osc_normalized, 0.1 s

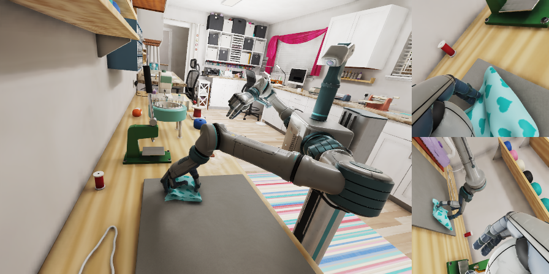R 417 26 220, 54 17 -82, 26 90 35, 30, tips 15 25 122, 24 70 123, 6 70 123, -8 31 79, -18 32 70. L 531 354 32, -13 -1 -99, -98 -12 13, 83, tips 15 -4 122, 23 -101 120, 6 -101 122, -8 -31 77, -18 -32 69. Camera 402 848 431, 13 -92 -37, -98 -19 11

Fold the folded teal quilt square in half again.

[0.000, 0.000, 0.000, 0.000, 0.000, 0.000, 0.35, 0.000, 0.000, 0.000, 0.000, 0.000, 0.000, 0.000, 0.000, 0.000, 0.000, 0.000, 0.000, 0.000, 0.000, 0.000, -0.008, -0.003, 0.000, 0.000, 0.000, 0.000, -0.26, 0.000, 0.000, 0.000, 0.000, 0.000, 0.000, 0.000, 0.000, 0.000, 0.000, 0.004, -0.009, 0.002, 0.004, -0.008]
